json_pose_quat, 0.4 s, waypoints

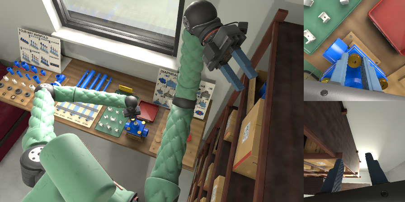R 423 -305 1091, -63 -76 -13, 4 -20 98, 40. L 654 187 118, 0 0 -100, 62 -78 0, 24. Base. Camera 46 -250 1482, 49 23 -84, 44 -90 1
{"right": {"position": [0.423, -0.305, 1.091], "rotation": [0.602, 0.724, -0.200, -0.271], "gripper": 0.040}, "left": {"position": [0.654, 0.187, 0.118], "rotation": [0.001, -0.944, -0.330, -0.001], "gripper": 0.024}, "base": [0.000, 0.000, 0.000]}

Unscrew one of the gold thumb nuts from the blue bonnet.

{"left": {"position": [0.653, 0.185, 0.117], "rotation": [0.002, -0.692, -0.722, -0.001], "gripper": 0.015}}
